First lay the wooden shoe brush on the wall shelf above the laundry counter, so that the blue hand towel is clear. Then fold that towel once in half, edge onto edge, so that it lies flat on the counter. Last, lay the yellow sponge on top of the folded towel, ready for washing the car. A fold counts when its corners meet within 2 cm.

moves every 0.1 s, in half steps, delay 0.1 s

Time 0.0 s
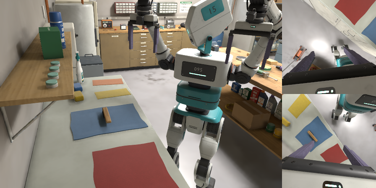C526 R504569521500600500588500453128e513537586 L610569464500600500412500547128e659537509

hold
R495508503501504496500
R491520506500512492496e469514512
R484532509499520485500e447524520
R477542512498524481494e436534525
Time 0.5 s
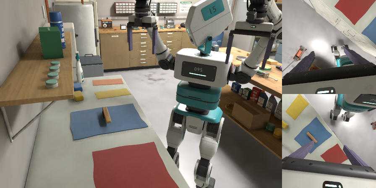C526 R503572521504600499585496448124e510538587 L610569464500600500412500547128e659537509

R475548513498528479500e430544531
R475548513498530479500e430550531
R475548511496530479500e432556531
R475548513496530479495e436560532
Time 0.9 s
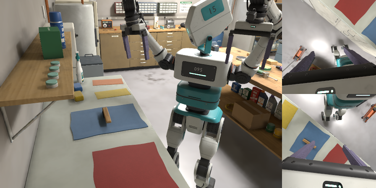C526 R497582524519598495570483431122e495547593 L610569464500600500412500547128e659537509

R475548513499530477500e441564531
R473546513499528477500e448562532
R473546513498528479500
R475546511498530479495
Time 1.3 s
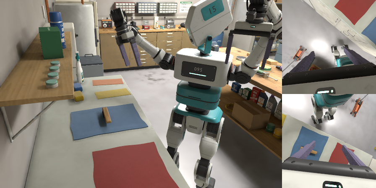C526 R491592527533594488550472418117e483561600 L610569464500600500412500547128e659537509

R475548511498530479500e470558539
R473548511498530479500e470568539
R471546510496530479500e474566537
R471546510497528477495
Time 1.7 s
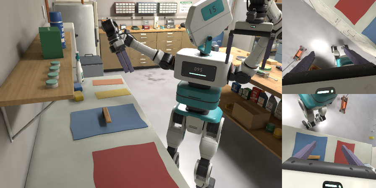C526 R486603529543587477524464410112e476574609 L610569464500600500412500547128e659537509

R471546510498528479500
R471546510498530479500
R471546510498530479500
R471546512498528479495
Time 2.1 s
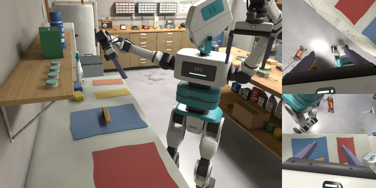C526 R479613531551579465497461408107e473586618 L610569464500600500412500547128e659537509

R469546510498528479500
R469546510498530479500
R469546510498530479500
R469546510498530479496
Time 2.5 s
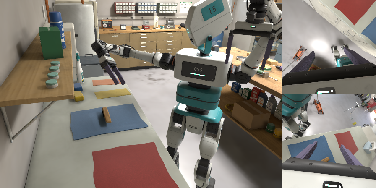C526 R473623534554569452471462412102e473598626 L610569464500600500412500547128e659537509

R469546510498530479500
R467546510498530479497
R467546510496530479500
R467546512496530479500
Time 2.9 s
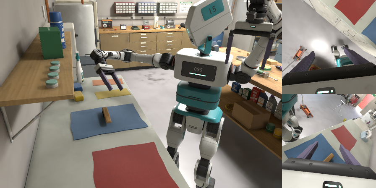C526 R466633536552560439446467422095e476609634 L610569464500600500412500547128e659537509

R467546512498530479500
R465544509498530479495e517520526
R465546509498530479500e519516526
R465546511498530479500e518522522
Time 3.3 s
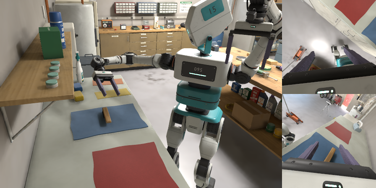C526 R459643538545550427425477438090e480615640 L610569464500600500412500547128e659537509

R465546511498530479500
R465546511498530479495
R465546511498528479500
R467546514498528479500
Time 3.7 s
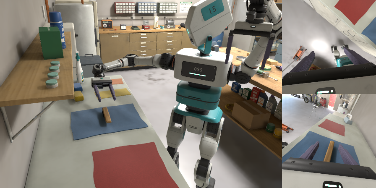C526 R451653541535543417411489456085e484620645 L610569464500600500412500547128e659537509

R471538510497524483500
R478528508499518487500
R487514503499510494500
R496506501
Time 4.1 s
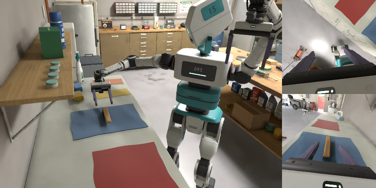C526 R445661543527538411404500471085e487623647 L610569464500600500412500547128e659537509

hold
R500500500500500500500
R500500500500500500493
R504512489
R512530470500500500486e484482487
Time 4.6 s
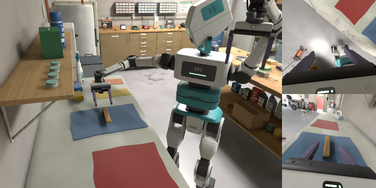C526 R445661542526537411404500472085e487623647 L610569464500600500412500547128e659537509

R517544457500498500500e473468474
R520552453500498500493e466458464
R514546462e467458461
R509538477
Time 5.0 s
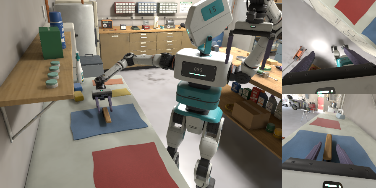C526 R449671533527537411404500471064e481617642 L610569464500600500412500547128e659537509

R502524488
hold
R500502498
R500500500500500500460
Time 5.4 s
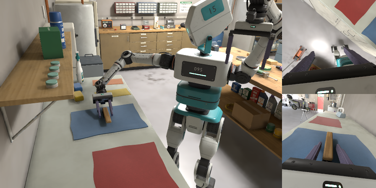C526 R449675531527537411404500471064e477611636 L610569464500600500412500547128e660537509

R500500500500500500460
R500500500500500500460
hold
R500500500500500500460
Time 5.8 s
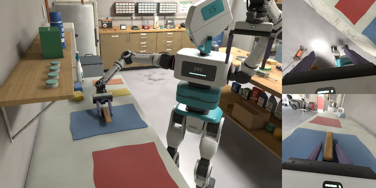C526 R449675531527537411404500471047e477611636 L610569464500600500412500547128e660537509

R500500500500500500460
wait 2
R500474500
R500444500e518506532
R501416496500502500500
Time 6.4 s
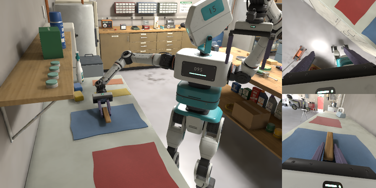C526 R450673531527537411404500471039e478612638 L610569464500600500412500547128e660537509

R504406491500504500500
R501406484500516500500
R498416479500530498500
R497420475498536500500
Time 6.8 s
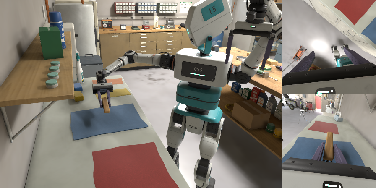C526 R450655529521538410403500477039e484613646 L610569464500600500412500547128e659537509

R497422473498536500500
R497422473500536500500
R499424473500536500500e504466509
R499430475498532500500
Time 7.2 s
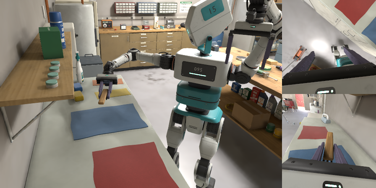C526 R449638524496539408400499504039e488609652 L610569464500600500412500547128e659537509

R499434477498530500500
R501438478498528498500
R501434478498530498500
R499428477498534500500
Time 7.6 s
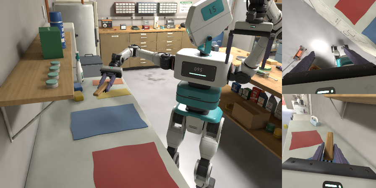C526 R449623518475538411404500527039e487602650 L610569464500600500412500547128e659537509

R495422476498538502500
R495420476498538502500
R496420479498538500500
R498422479500538500500
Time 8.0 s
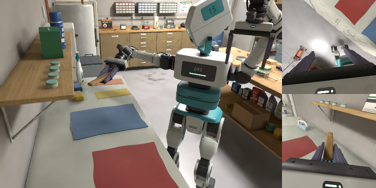C526 R449607513453538420414499551039e479604639 L610569464500600500412500547128e659537509

R498422479500538500500
R500422480500538500500e467478363
R502424480500538500500e482466361
R502422480500538500500e497454365
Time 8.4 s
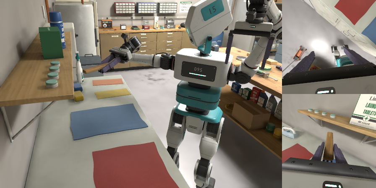C526 R449590509433538436431500573039e469603611 L610569464500600500412500547128e659537509

R501428478500536500500e513442380
R496434479502536500500e524428403
R486440481502536502500e529426426
R473448480500534502500e533428448
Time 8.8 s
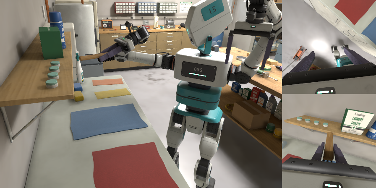C526 R449574504418539458454500589039e471590586 L610569464500600500412500547128e659537509

R448458473500522502500e528440475
R426466464500508502500e520456494
R405482464e509480498
R397498464
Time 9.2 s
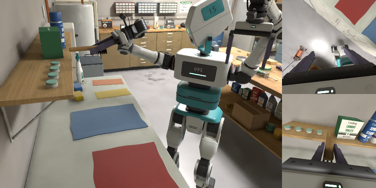C526 R438564499411538474472499596039e477576578 L610569464500600500412500547128e659537509

R395506466
R397508466
R401508467
R406508468
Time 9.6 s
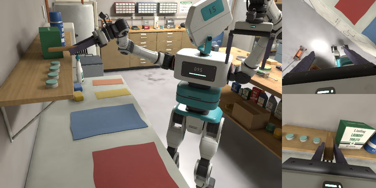C526 R416564492411538474471500596039e478577574 L610569464500600500412500547128e659537509

R425506476
R448506483
R473504490
hold
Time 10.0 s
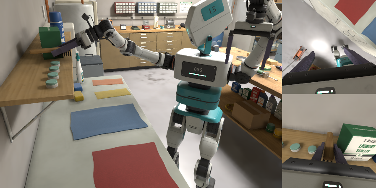C526 R400565487411538473471500596039e482577566 L610569464500600500412500547128e659537509

R498502498
hold
hold
R500514500
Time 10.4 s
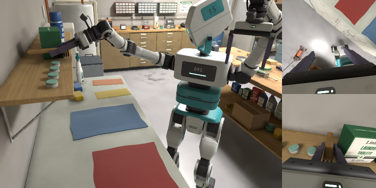C526 R399565486411537473470500596039e482577566 L610569464500600500412500547128e659537509

R500526500
R500532500
R500530500500500500521
R500518502
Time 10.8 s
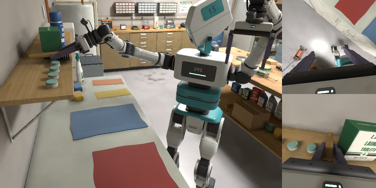C526 R399570486411537473470500595039e480580567 L610569464500600500412500547128e659537509

hold
hold
hold
R500500500
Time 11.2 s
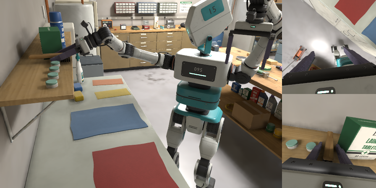C526 R399572486411537473470500595060e479581569 L610569464500600500412500547128e659537509

hold
hold
hold
R523496507 L480518510497504504497e516504493
R548492514 L457538520494510507493e528512483
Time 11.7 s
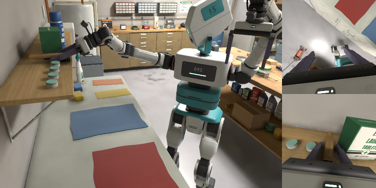C526 R399572486411537473470500595060e479581568 L610569464500600500412500547128e659537509

R567488522500500498500 L439554528494514509500e530520472
R577490524501500496500 L426564532493516513488e526526463
R585496526501500494500 L419570534491518514500e520532455
R588506526502500492500 L419570536491520514496e508534453
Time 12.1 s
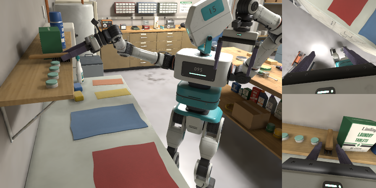C526 R412570490412538472470500595060e477580575 L598580470493600496417497555116e665541503

R581524525504500489500 L419568538491520514500e497524465
R567546522504500489503 L419570538493518515496e488512479
R552570515504500489500 L417570538493518515500e480506486
R538586512505500487500 L417570536491518514495e474506488
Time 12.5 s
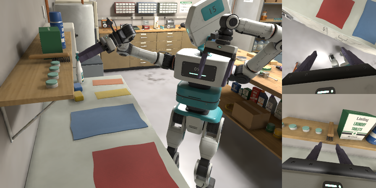C526 R430575495414543472469500595060e475581579 L580595478483598490426493567108e664546496

R531594508505500487500 L417570536491518514500e468504489
R527596506504500489500 L417570538493520515496e459504490
R523596507504500489500 L417570538493520515500
R522598504504500489500 L419570536491518514495
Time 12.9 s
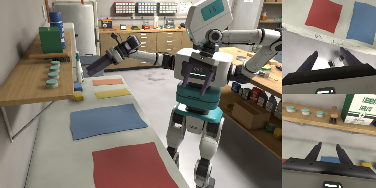C526 R437594497418551474469500595063e472588582 L563610486471595487437491577099e657547494

R516598503502500490500 L419570538491518514500
R510598502502500490503e493528513 L417570538491520514496e434504501
R500596500504500489500 L417570536491520514500e429502508
R493596496505498487500 L419570538491518514495
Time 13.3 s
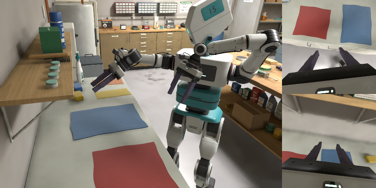C526 R440615498422557475469500595063e470595585 L545625495460591486449491586090e644548492

R485596493504498489500 L419570536491518514500
R477594491504498489504 L417570536491518514496
R469590490502498488500 L417570536491518514500e412514533
R464586488502500490500 L417570536489518514495
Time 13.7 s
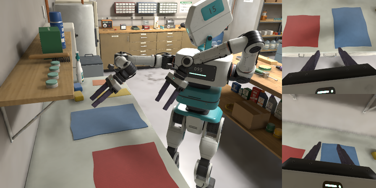C526 R437636497428565476468499595069e469602586 L527640503450585486462492592081e627550495

R458582487502500490500 L419570536489518514500e414534531
R455578482502498490500 L419570536491520514496e422562500
R453572482504498491500 L421568537491520512500e432588476
R456566485504498493500 L423562535491518512500e442604466
